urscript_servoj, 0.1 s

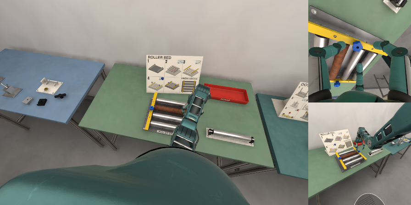R joints 5 34 65 5 -72 169, 582 -42 117, -21 -2 -98, -97 -10 21, 76, tips 0 -46 152, 40 23 153, -40 23 153. Torso joints 828. Base. Camera 96 26 861, 52 21 -83, 37 -93 0
servoj([0.0901, 0.5932, 1.1399, 0.0915, -1.2559, 2.9457])
rq_move(125)
set_thumb([0.000, -0.046, 0.152])
set_index([0.040, 0.023, 0.153])
set_middle([-0.040, 0.023, 0.153])
set_torso([0.828])
set_base([0.000, 0.000, 0.0000])

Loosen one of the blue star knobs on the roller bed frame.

servoj([0.0907, 0.5912, 1.1337, 0.0935, -1.2444, 2.9427])
rq_move(131)
set_thumb([0.000, -0.042, 0.152])
set_index([0.036, 0.021, 0.153])
set_middle([-0.036, 0.021, 0.153])
set_base([0.000, 0.000, -0.0004])
